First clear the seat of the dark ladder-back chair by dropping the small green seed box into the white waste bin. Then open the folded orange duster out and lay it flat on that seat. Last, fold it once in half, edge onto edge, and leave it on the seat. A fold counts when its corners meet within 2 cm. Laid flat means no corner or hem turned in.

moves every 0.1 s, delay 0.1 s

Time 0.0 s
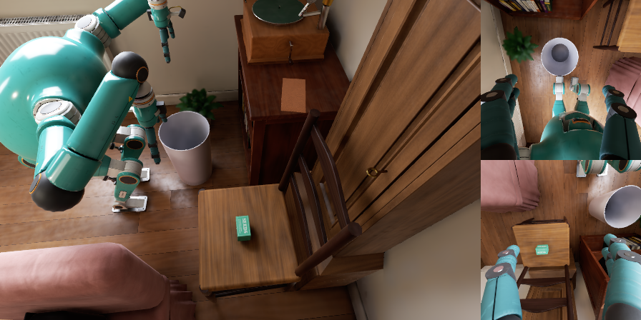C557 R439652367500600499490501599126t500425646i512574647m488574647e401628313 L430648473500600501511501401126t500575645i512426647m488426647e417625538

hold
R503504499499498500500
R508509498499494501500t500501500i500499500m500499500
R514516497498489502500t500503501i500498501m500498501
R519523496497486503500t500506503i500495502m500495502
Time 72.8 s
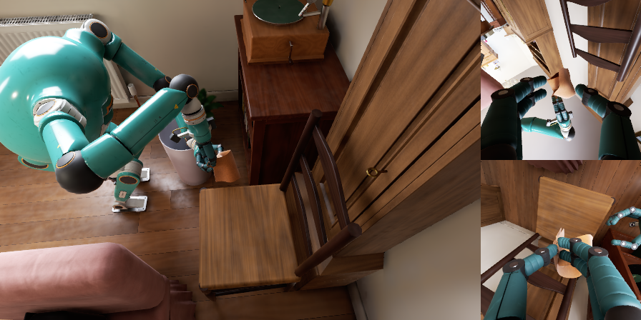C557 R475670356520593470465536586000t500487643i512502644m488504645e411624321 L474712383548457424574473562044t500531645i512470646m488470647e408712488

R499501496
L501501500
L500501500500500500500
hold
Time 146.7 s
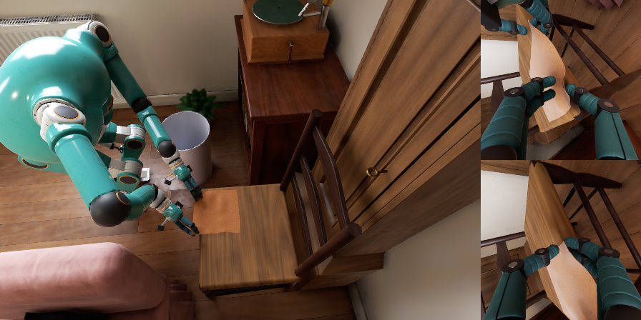C557 R452759333570558457450582529007t500490641i512512644m488518645e414663317 L451757370551557436465582545015t500516645i512485646m488485646e381726473

Rt500505499i500495499m500490498 L499502501t500484494i500513496m500513496
Rt500505499i500495499m500491498 Lt500500502i500502502m500502502
Rt500504499i500495499m500491498 Lt500507504i500499503m500499503
Rt500505499i500495499 Lt500502502i500499501m500499501
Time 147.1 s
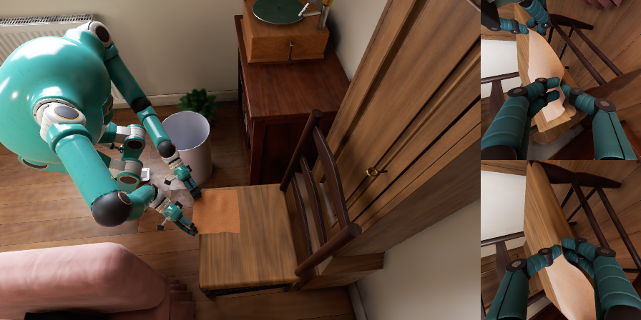C557 R451759334570558457450582529000t500494641i512509643m488513645e414664318 L451758371551557436465582545001t500509643i512491645m488491645e381726473

Ri500494498m500490497 Lt500491497i500506497m500506497
Rt500506498i500494498m500490497 Lt500484493i500511495m500511495
Ri500493498m500489497 Lt500498501i500503501m500503501
Lt500502501i500497501m500498501
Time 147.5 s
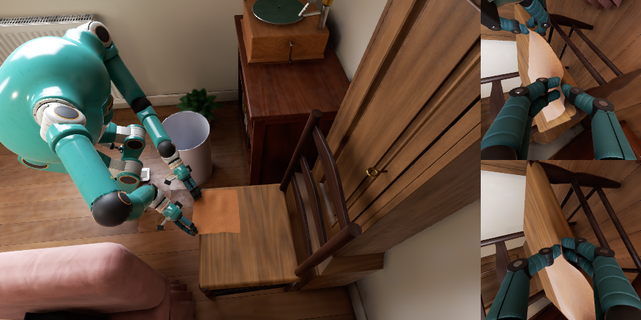C557 R451759334570558457450582529000t500494642i512508644m488512645e414664317 L451758371551557436465582545000t500509645i512493646m488492646e381726473

Rt500507497 Lt500497499i500501500m500502499
Ri500493497m500489496 Lt500492497i500505498m500506498
Rt500508497 Lt500493497m500505498
Ri500492497 Lt500494498
hold
Rt500508496m500488496
R503498500 L500499500
R502496500 L499497500i500504498
R502494500 L499495500
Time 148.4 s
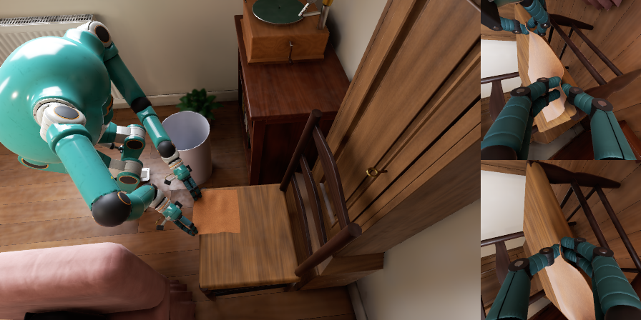C557 R451759334570558457450582529000t500494642i512508645m488512646e414663317 L451757371551557436465582545000t500508645i512493646m488492646e381726473

R502492500t500509496i500491497 L499493500
R501491499t500507497i500493498m500492497 L501491500
R502489499t500503499i500496499m500496499 L502489501t500494497
R504487499t500502499i500497499m500497499 L504486501t500493497i500505498m500505498
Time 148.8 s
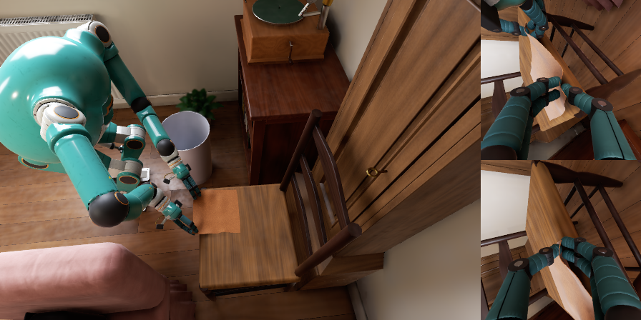C557 R452755334570557457451582529000t500493643i512508646m488509645e412660316 L451754371551557436465582545000t500508645i512492646m488492646e382726473

R505484499 L505484501
R505485499 L506485501m500506498
R505487499t500503499 L505487501i500506498e509496502
R504491499 L504492501t500492497
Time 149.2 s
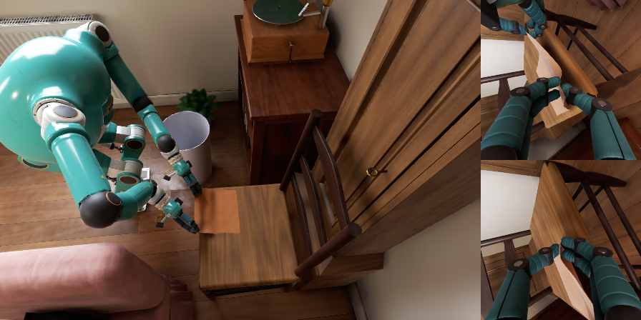C557 R454749334570557458451582530000t500493643i512509646m488509646e410656314 L453748371550557436465582545000t500508645i512492646m488492646e384725473

Lt500492496
Lt500491496i500507497m500507497
L500500500
Lt500490496m500508497
R501499500 L500499500i500508497
R504494500500500502500 L504494501500500503500
